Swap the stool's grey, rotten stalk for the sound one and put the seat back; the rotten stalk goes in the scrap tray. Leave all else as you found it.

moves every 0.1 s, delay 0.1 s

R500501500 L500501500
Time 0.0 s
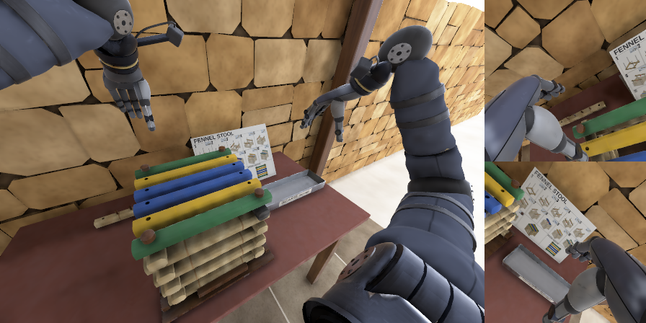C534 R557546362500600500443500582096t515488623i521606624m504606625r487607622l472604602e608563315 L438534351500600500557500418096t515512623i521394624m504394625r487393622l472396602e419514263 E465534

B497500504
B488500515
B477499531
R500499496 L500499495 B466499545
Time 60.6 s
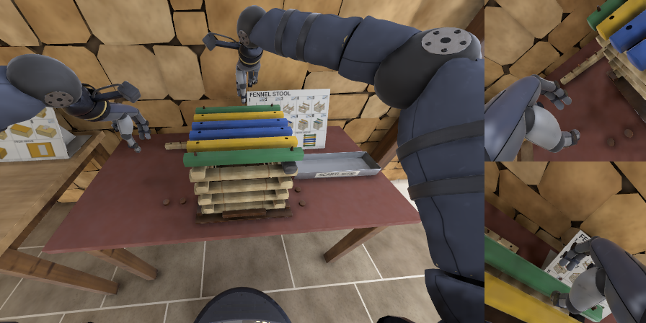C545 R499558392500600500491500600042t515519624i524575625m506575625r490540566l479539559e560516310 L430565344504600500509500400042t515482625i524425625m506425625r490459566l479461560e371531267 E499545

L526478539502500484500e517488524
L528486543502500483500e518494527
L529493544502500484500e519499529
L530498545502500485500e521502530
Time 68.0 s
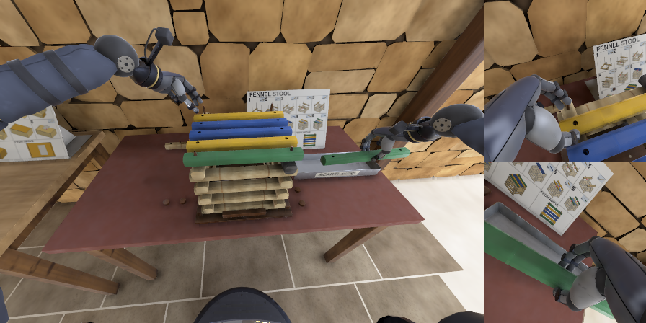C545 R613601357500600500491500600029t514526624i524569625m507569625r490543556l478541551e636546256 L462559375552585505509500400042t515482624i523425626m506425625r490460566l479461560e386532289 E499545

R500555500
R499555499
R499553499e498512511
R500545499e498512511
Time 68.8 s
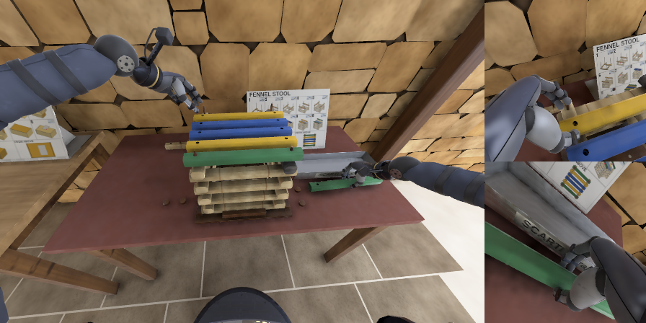C545 R613636357500600500491500600029t514526624i524569625m507570625r490543556l478541551e634552264 L462559375552585505509500400042t515482624i523425626m506425625r490460566l479461560e386531289 E499545

R501505500t500499500i500501500m500501500
Rt500498500i500502500m500502500
Rt500497499i500503499m500503499
Rt500497500i500504500m500504500
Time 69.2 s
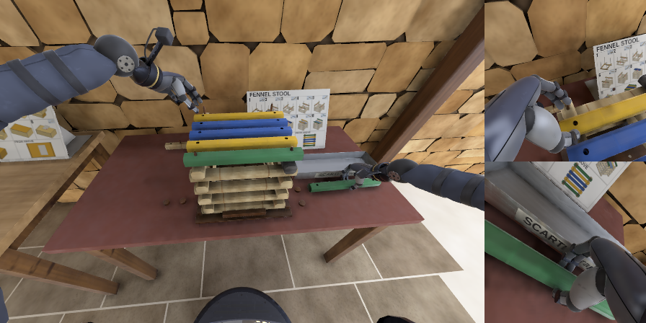C545 R613637357500600500491500600034t514523624i525571625m507571625r490543556l478541551e634553264 L462559375552585505509500400042t515482624i523425626m506425625r490460566l479461560e386532289 E499545

Rt500496500m500505500r500499502l500500503
Ri499502500m499505500r500498506l500499503
Rt501498500m499505500r500499504l501498506
hold
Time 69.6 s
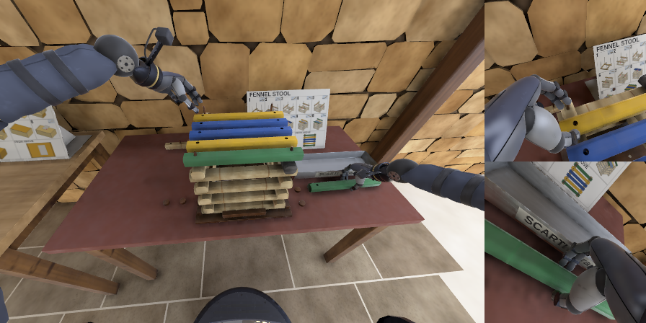C545 R613637357500600500491500600041t514519624i524574625m506576625r490541561l478540555e634553264 L462559375552585505509500400042t515482624i523425626m506425625r490460566l479461560e386532289 E499545

Rr500500502l500500503
Rl500500502
R499499500r500500502l500500502
R499494500r500500502
R500486500m500500501r500500502
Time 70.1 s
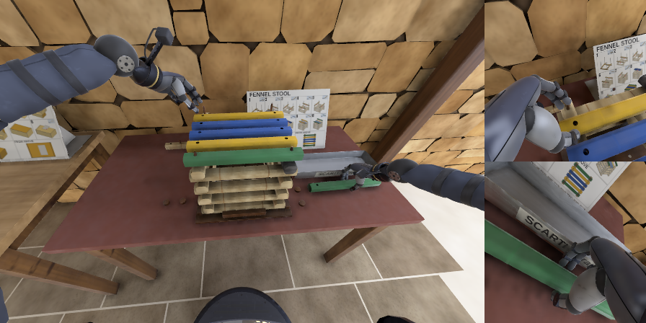C545 R613637357500600500491500600043t515519624i524574625m506578625r490541563l479539559e634552263 L462559375552585505509500400042t515482624i523425626m506425625r490460566l479461560e386532289 E499545

R500472500m500498500
R500459499m500497500r500499501
R500451499r500499501
R500447499
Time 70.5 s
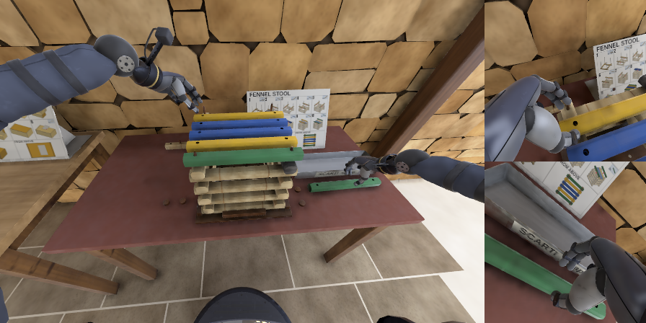C545 R613622357500600500491500600042t515519624i524575625m506576625r490541565l479539559e636550258 L462559375552585504509500400042t515482624i523425626m506425625r490460566l479461560e386532289 E499545

R500446500r500500501
R500446500
R499446500
R496446501e498487503
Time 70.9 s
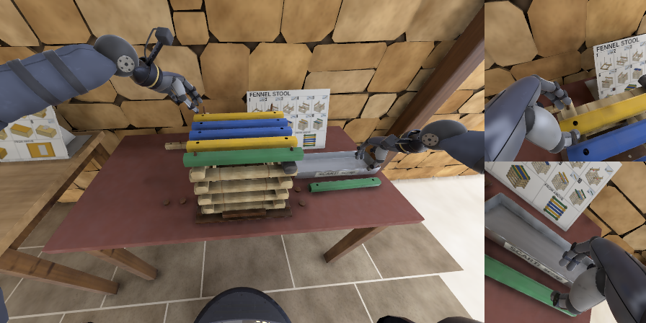C545 R613599357500600500491500600041t515519624i524575625m506575625r490540566l479539559e637548255 L462559375552585504509500400042t515482624i523425626m506425625r490460566l479461560e386532289 E499545

R492447503
R487449504
R481452505
R474454505
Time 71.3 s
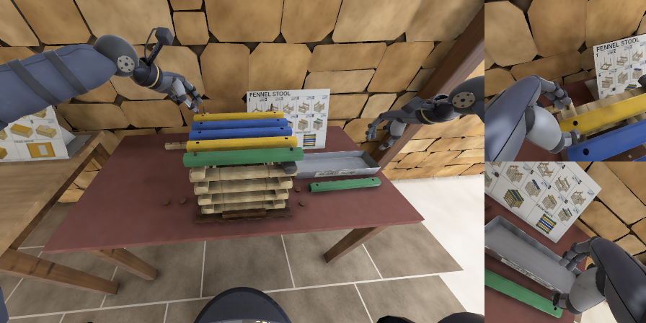C545 R609576358500600500491500600041t515519624i524575625m506575625r490540566l479539559e635541259 L462559375552585505509500400042t515482624i523425626m506425625r490460566l479461560e386532289 E499545

R465461506
R458468508e487476523
R452476510e484475525
R449482510e482478526
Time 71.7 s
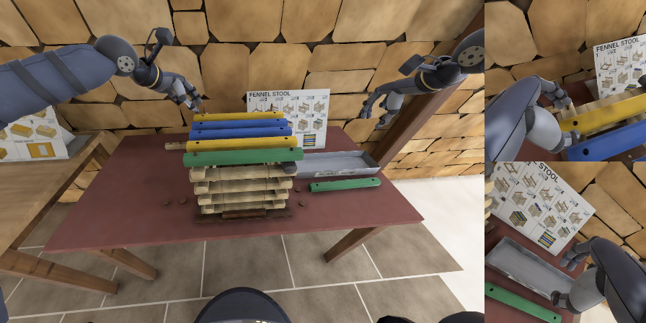C545 R593559361500600500491500600041t515519624i524575625m506575625r490540566l479539559e629532269 L462559375552585505509500400042t515482624i523425626m506425625r490460566l479461560e385532289 E499545

R448490510e480481527
R448494511e479483527
R447498511e476482527
R447500511
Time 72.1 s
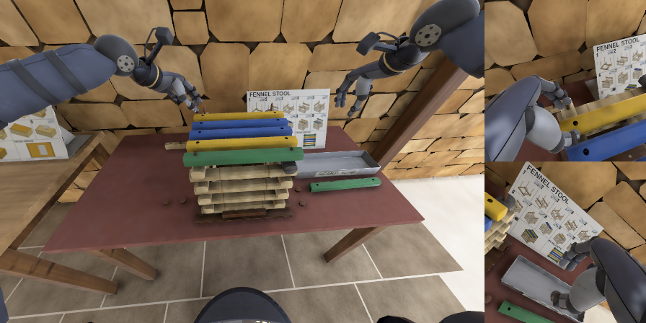C545 R571555365500600500491500600041t515519624i524575625m506575625r490540566l479539559e620524280 L462559375552585505509500400042t515482624i523425626m506425625r490460566l479461560e386531289 E499545

R446501511
R446501511
R446502511
R447501511e463487525
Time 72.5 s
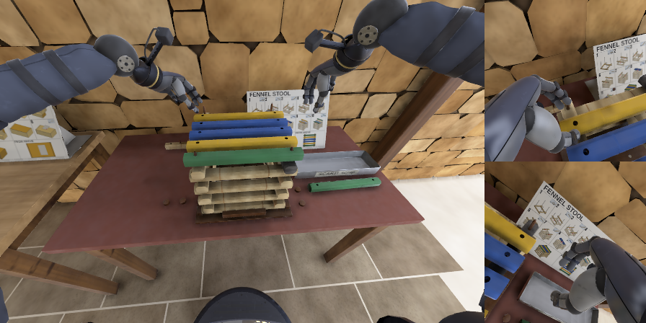C545 R547554370500600500491500600041t515519624i524575625m506575625r490540566l479539559e606519293 L462559375552585505509500400042t515482624i523425626m506425625r490460566l479461560e386531289 E499545

R447501511e460487523
R446501511e458491523
R446502511e456494522
R447501511e455496519
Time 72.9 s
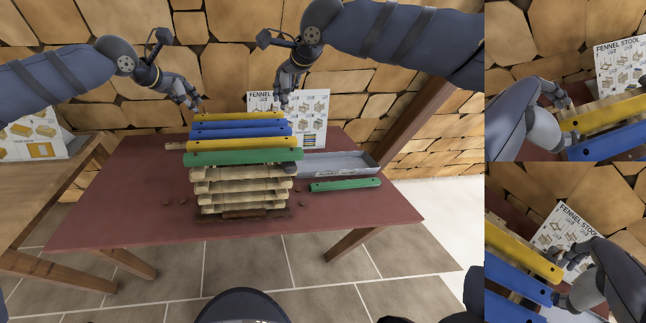C545 R524555375500600500491500600041t515519624i524575625m506575625r490540566l479539559e588514303 L462559375552585505509500400042t515482624i523425626m506425625r490460566l479461560e386531289 E499545

R450503509e456498516
R456504508
R470508506
R485511503
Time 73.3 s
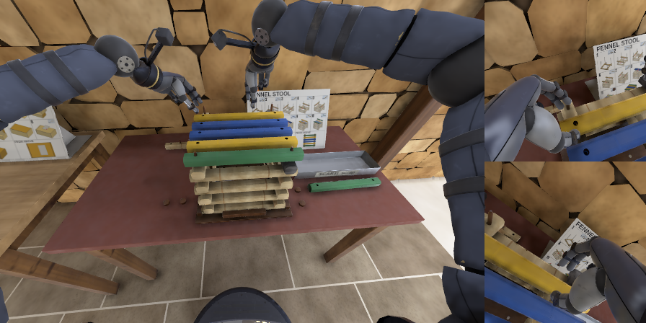C545 R503556378500600500491500600041t515519624i524575625m506575625r490540566l479539559e572515308 L462559375552585505509500400042t515482624i523425626m506425625r490460566l479461560e386532289 E499545

R496508501
R500503500
hold
hold
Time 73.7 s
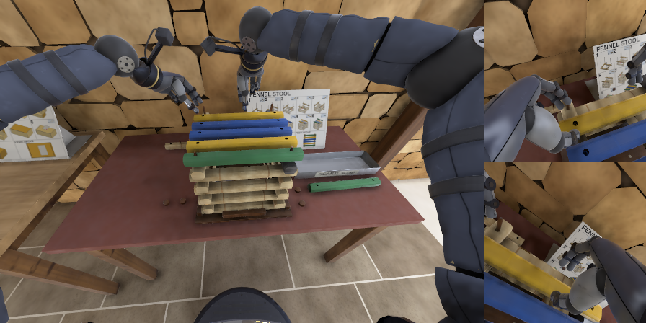C545 R501558379500600500491500600041t515519624i524575625m506575625r490540566l479539559e570516309 L462559375552585505509500400042t515482624i523425626m506425625r490460566l479461560e385532289 E499545

R500507500 L499507500
R500514500 L500514500
R500521500 L501521500
R500524500 L500524501
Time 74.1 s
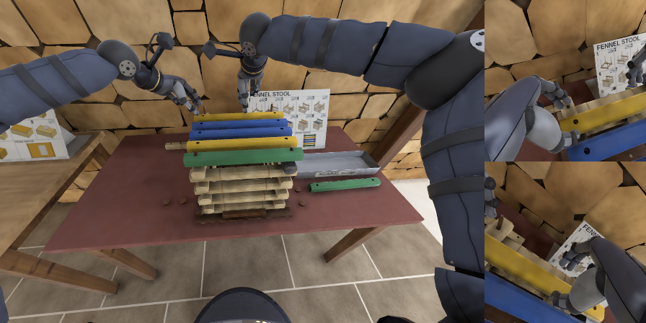C545 R501562379500600500491500600041t515519624i524575625m506575625r490540566l479539559e571518310 L462563375552585505509500400042t515482624i523425626m506425625r490460566l479461560e385534289 E499545

R500521500 L499521501
R500514500t500504500i500497500m500496500e500502501 L500515499t500495500i500505500m500504500
R500508499t500511500i500489500m500488500 L500508499t500488500i500513500m500512500
Rt500511500m500488500 L500505499t499489500i500513499m500512500
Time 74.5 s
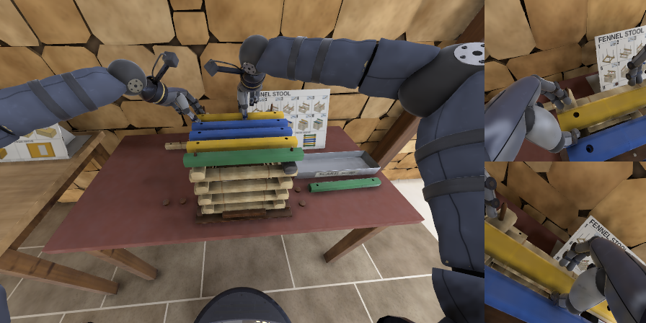C545 R501570379500600500491500600037t515521624i524573625m506573625r490540566l479539559e572519310 L462570375552585504509500400035t516478624i523428626m506427625r490460566l479461560e384536289 E499545

Rt500501500i500489500m500488500 L500502500t499502500i500508500m500509500
R500502500t501508498i499498499m500498498r500500499 Lt500491498i499505498m500502498r500500499l500500499
Rt501518495i499496498m500495496r500500497l500500497 Lt501481494i499507497m500504496r500500497l501500497
Rt502528492i498490496m500489495l501500497 Lt502472492i498513496m500510495
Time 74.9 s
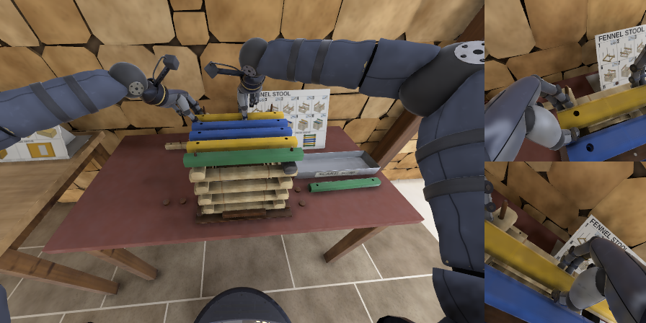C545 R501570379500600500491500600029t515523625i524566625m506566626r490540566l479539559e572520310 L462571376553585504509500400028t515477625i524434626m506434625r490460565l478461559e384537289 E499545

Rt502525493i498487497r500500497 Lt502475493i498515496m499513496r500500497l501499497
Ri498486496m499486495r500500497l501501498 Li498516496r500500497l501500498
R500497500r500500497l500500498 L500497500l500500498
R500492500i499487496r500500497l500500498 L500492500r500500497l500500498
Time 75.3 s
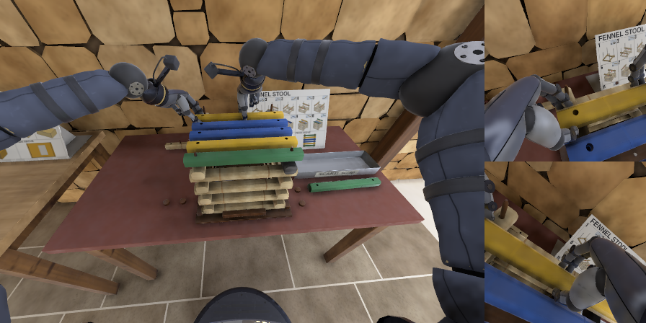C545 R501570379500600500491500600028t515524624i523567625m506567626r490540562l479540556e572519310 L462570376553585505509500400028t515476625i524433626m506433625r490460561l479460555e384536289 E499545

R500484500r500500497l500500498 L501483500e502491499
R500478499 L501477499m500512496r500499497l500499498e503488499
R500473499r500501498l500501498 L501472499e503488499
R500471499 L501472499e503489499
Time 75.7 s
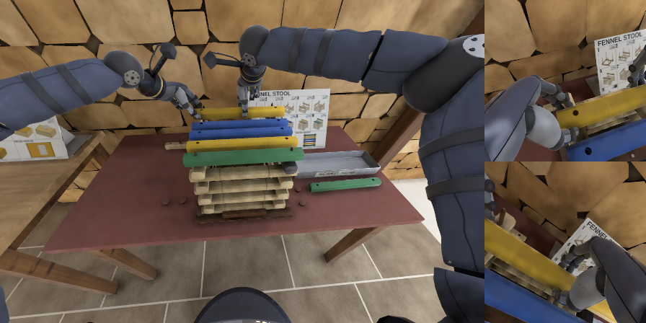C545 R501562379500600500491500600028t515524624i524567625m506567626r490540559l479540553e571516309 L462562375552585505509500400028t515477625i524434626m506433626r490460558l479460553e385532289 E499545

R500478500 L500479500t502474492r500499498l500499498
R500487500r499501498l500501499 L500487500
hold
R500499500 L500499500r499498499
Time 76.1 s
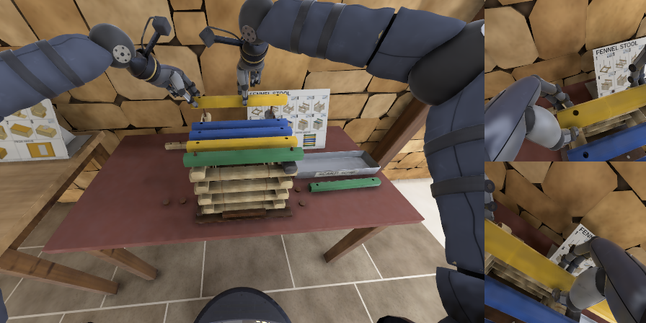C545 R501553379500600500491500600028t515524624i524567625m506567625r490541557l478541552e570514308 L462554376552585505509500400028t515477625i524434626m506433626r490459556l478459551e386529289 E499545

Rr500502499
hold
Lt502480495i499511497m500509497
L500501500t500493499i500504499m500503499
L499501500t500501500i500499500m500499500r500501500
Lt500502500i500498500m500498500
R501501499 L498501500t500503500i499497500m500497500
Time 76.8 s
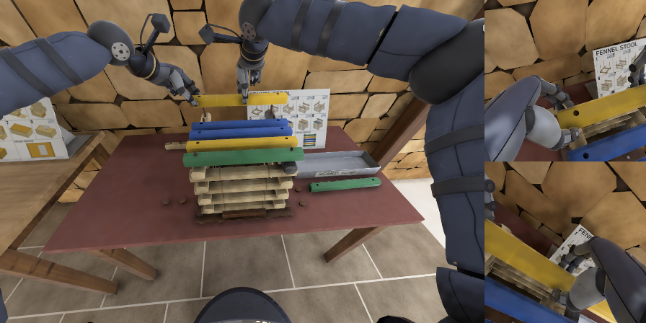C545 R501553379500600500491500600028t515524624i524567625m506567625r490543556l478542551e570514308 L462554376552585505509500400031t515479625i524432626m506432626r490458556l478459551e386529289 E499545

R507501498 L495501499t500503500i500496500m500496500
R516501495 L491501499t500510499i500488499m500489499r500502503l500501504
R530500490 L486500498t500511499i500487499m500487499r500501506l500501503
R542500485e541497485 L482500498t500508500r500501505l501502505
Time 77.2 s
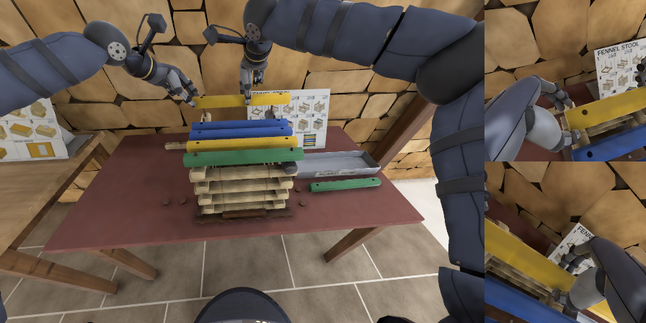C545 R506554377500600500491500600028t515524624i524567625m506567625r490543556l478542551e577514306 L459554375553585505509500400047t515486624i524423626m506424625r490459558l478459553e385530287 E499545

R549500482e546498481 L484500498t500502500i500496500m500496500l500500503
R552499482e548502478 L489500498t500499500r500500502l500500503
R554500482e546505476 Lr500500502l500500503
R553501482 L499501500r500500502
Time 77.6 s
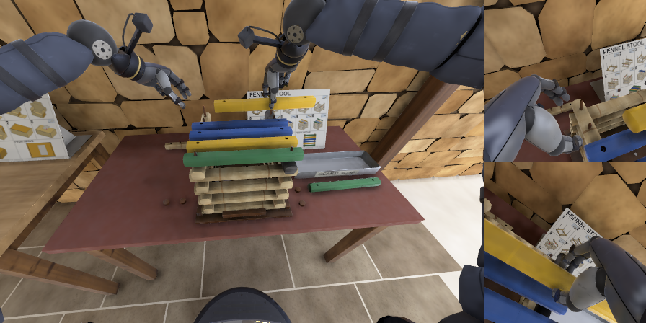C545 R527553370500600501491499600028t515524624i524567625m506567625r490543556l478542551e598514297 L453554375552585505509500400058t515490624i524417625m506417625r490460562l478460557e382532285 E499545

R553501482t502526493m500488496 Lr500500502
R553500482 Lr500500502
R552500482e535512470 Lr500500502l501500501
R551500483e532512469
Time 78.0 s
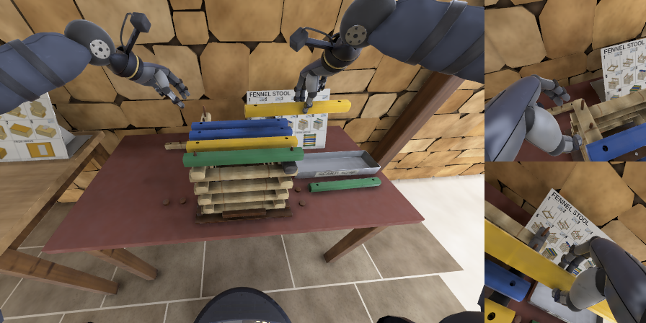C545 R550553362500600501491499600028t515524625i524567625m506567626r490543556l478542551e615520284 L452553375553585504509500400057t515489624i524417625m506417625r490460565l478460559e382532285 E499545

R551500483e530515468
R552501482
R553500481
R554500482
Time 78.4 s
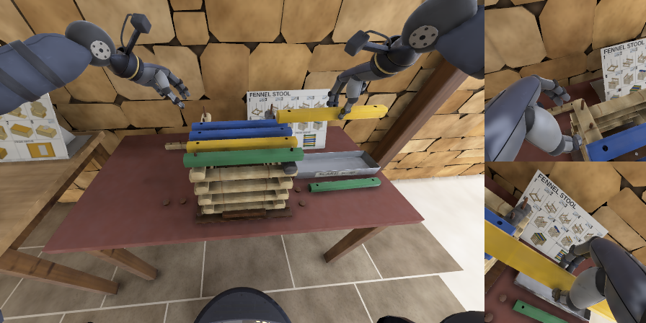C545 R572553355500600500491500600028t515524625i524567625m506567626r490543556l478542551e628528270 L452554375553585504509500400057t515489624i524417625m506417625r490460566l479460560e382532285 E499545

R554501482
R553503482
R551509483
R548517484
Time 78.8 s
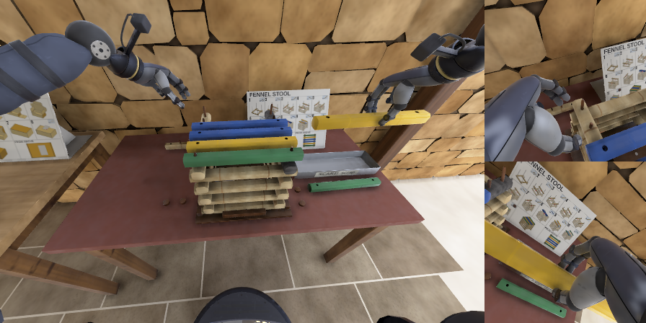C545 R596554347500600501491499600028t515524625i524567625m506567626r490543556l478542551e635539257 L452554375553585504509500400057t515489624i524417625m506417625r490460566l479460560e382532285 E499545

R541530486
R533541489
R521549492
R511553496
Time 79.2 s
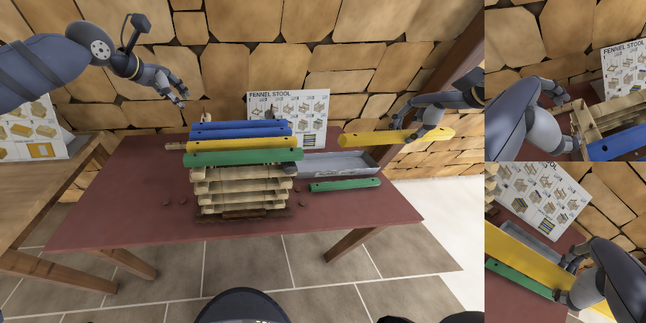C545 R612568342500600500491500600028t515524625i524567625m506567626r490543556l478542551e638549245 L452554375552585504509500400057t515489624i524417625m506417625r490460566l479460560e382532285 E499545

R504556498
R502557500
R501556500
R501556499
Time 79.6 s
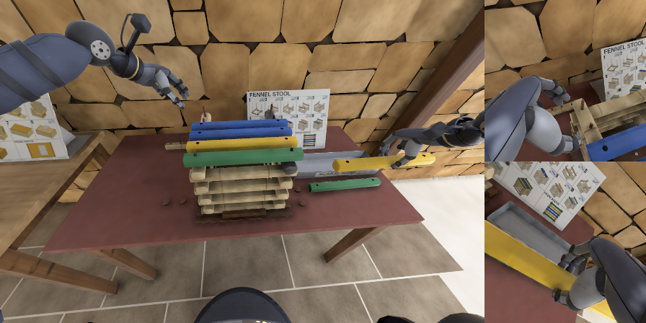C545 R614592341500600500491500600028t515524625i524567625m506567626r490543556l478542551e639553240 L453554375552585505509500400057t515489624i524417625m506417625r490460566l479460560e382532285 E499545

R500556499
R499556500
R499556500
R500554500
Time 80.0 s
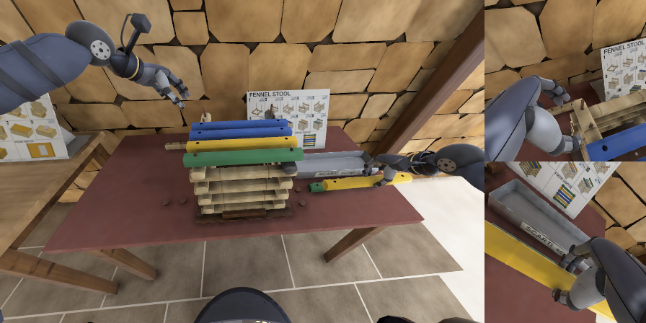C545 R614617341500600500491500600028t515524625i524567625m506567626r490543556l478542551e639553242 L453554375552585505509500400057t515489624i524417625m506417625r490460566l479460560e382532285 E499545

R501545499
R500534499
R500523499
R500515500t502520495i499490498m499490497
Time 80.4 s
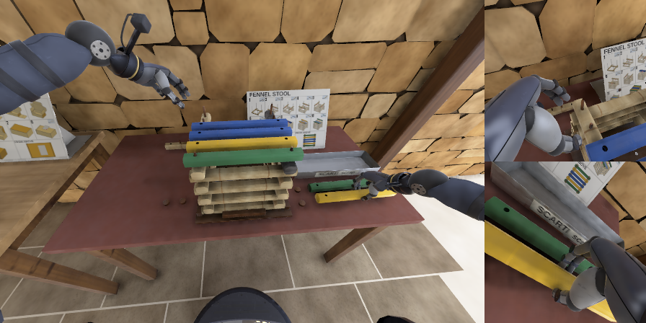C545 R614634341500600500491500600028t515524625i524567625m506567626r490543556l478542551e638554247 L453554375552585505509500400057t515489624i524417625m506417625r490460566l479460560e382532285 E499545

R500508500t501507499i500497499m500497499
R499504500t500499500i500501500m500501500
R500502500t500498500i500502500m500502500
Rt500497500i500503500m500503500
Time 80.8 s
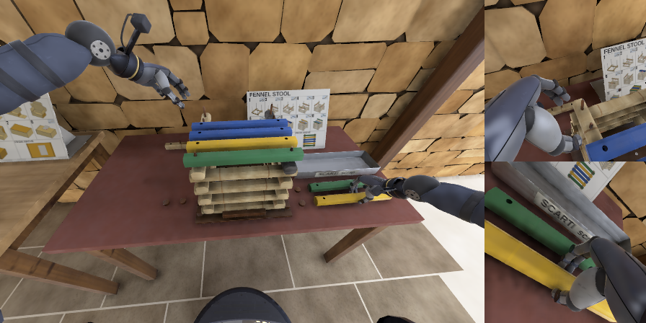C545 R615637341500600500491500600032t515522625i524568625m506569626r490543556l478542551e638554248 L453554375552585505509500400057t515489624i524417625m506417625r490460566l479460560e382532285 E499545

Rt500496500i500504500m500504500
Rt500496500i500506500m500506500r500498504l501498502
Rt500498500i499504500l501497503
Rr500498507l500498506
